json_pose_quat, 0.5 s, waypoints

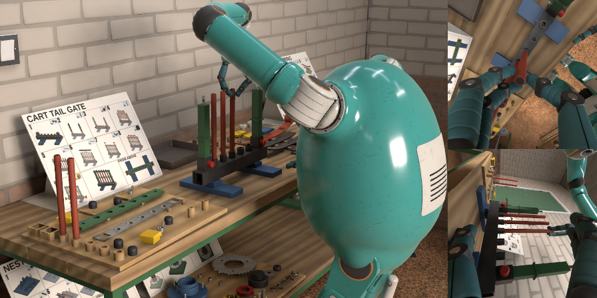R 287 -174 962, 23 95 21, -23 -16 96, 126, tips 0 -75 146, 12 74 147, -12 74 147. L 432 -27 1141, 8 1 -100, -85 -52 -7, 9, tips 0 14 145, 12 -17 147, -12 -7 146. Base. Camera -721 1568 1523, 58 -77 -28, -80 -60 -1
{"right": {"position": [0.287, -0.174, 0.962], "rotation": [0.166, 0.014, 0.628, 0.760], "gripper": 0.126, "thumb": [0.000, -0.075, 0.146], "index": [0.012, 0.074, 0.147], "middle": [-0.012, 0.074, 0.147]}, "left": {"position": [0.432, -0.027, 1.141], "rotation": [0.025, -0.871, 0.490, -0.032], "gripper": 0.009, "thumb": [0.000, 0.014, 0.145], "index": [0.012, -0.017, 0.147], "middle": [-0.012, -0.007, 0.146]}, "base": [0.000, 0.000, 0.000]}

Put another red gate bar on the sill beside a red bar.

{"left": {"gripper": 0.026, "thumb": [0.000, 0.022, 0.146], "index": [0.012, -0.022, 0.147], "middle": [-0.012, -0.022, 0.146]}}
